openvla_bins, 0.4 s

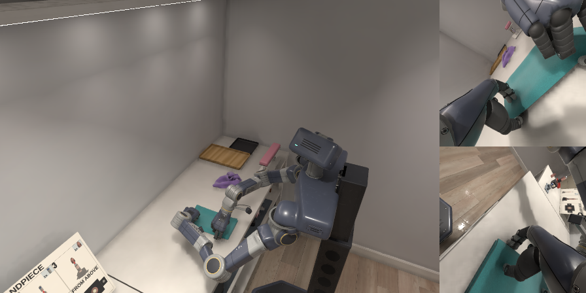R 5 445 1524, -13 68 72, -45 60 -66, 40, tips 15 19 124, 24 74 125, 6 74 125, -10 40 66, -21 39 59. L -147 406 1583, -15 63 76, -47 63 -62, 39, tips 15 -20 124, 24 -75 125, 6 -74 125, -10 -40 66, -21 -40 59. Base. Camera 1179, 2 -86 -51

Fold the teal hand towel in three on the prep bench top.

128 130 130 128 128 128 106 128 128 128 128 129 128 128 128 128 128 128 128 128 128 128 128 129 129 128 128 128 109 128 129 128 128 128 128 128 128 128 128 128 128 128 128 128 128 128 128
